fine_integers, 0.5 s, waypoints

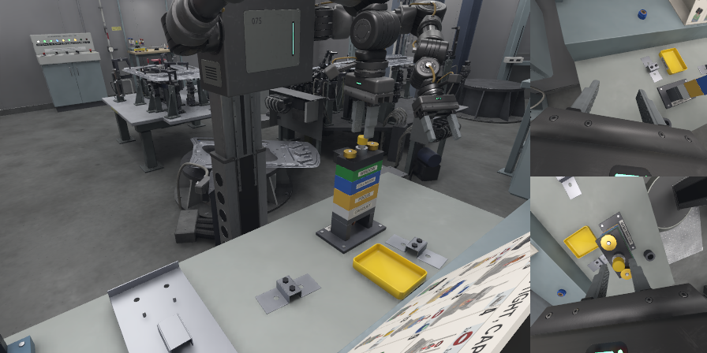R 531 -77 291, 0 0 -100, -96 29 0, 36. L 582 235 217, 61 -36 -70, -50 -86 0, 66. Base. Camera 953 -681 528, -71 54 -45, 61 79 -2
53087,-7744,29103,-18663,25271,45,3603,58241,23533,21726,26323,-7089,11000,6597,0,0,0

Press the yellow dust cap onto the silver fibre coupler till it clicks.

48702,-15768,31873,-18658,25289,45,3603,58190,23507,21758,26314,-7117,11008,6597,-3,-2,1
